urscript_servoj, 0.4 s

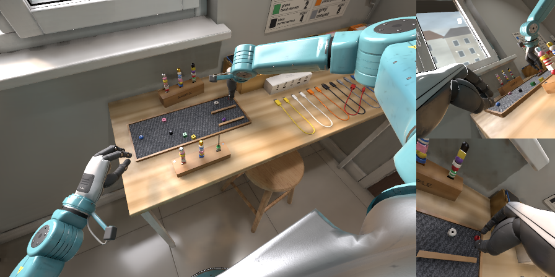R joints 93 52 -106 84 47 -56 82, 623 -388 34, 0 0 -100, 87 -49 0, 8, tips 15 30 125, 15 63 125, 6 44 74. L joints 23 29 -43 102 -35 1 75, 519 21 55, 50 -64 -59, -54 30 -78, 2, tips 15 -38 124, 21 -55 125, 4 -56 125. Torso joints 228. Base. Camera 166 -36 523, 52 -29 -80, -49 -87 0
servoj([1.6256, 0.9143, -1.8450, 1.4603, 0.8196, -0.9702, 1.4319]) # right
rq_move(234) # right
set_thumb([0.015, 0.030, 0.125]) # right
set_index([0.015, 0.063, 0.125]) # right
set_middle([0.006, 0.044, 0.074]) # right
servoj([0.3938, 0.5033, -0.7523, 1.7767, -0.6054, 0.0125, 1.3016]) # left
rq_move(249) # left
set_thumb([0.015, -0.038, 0.124]) # left
set_index([0.021, -0.055, 0.125]) # left
set_middle([0.004, -0.056, 0.125]) # left
set_torso([0.228])
set_base([0.000, 0.000, 0.0000])

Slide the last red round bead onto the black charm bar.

servoj([1.6147, 0.9099, -1.8448, 1.4517, 0.8118, -0.9615, 1.4383]) # right
rq_move(235) # right
set_thumb([0.015, 0.031, 0.124]) # right
set_middle([0.006, 0.043, 0.074]) # right
set_index([0.021, -0.056, 0.125]) # left
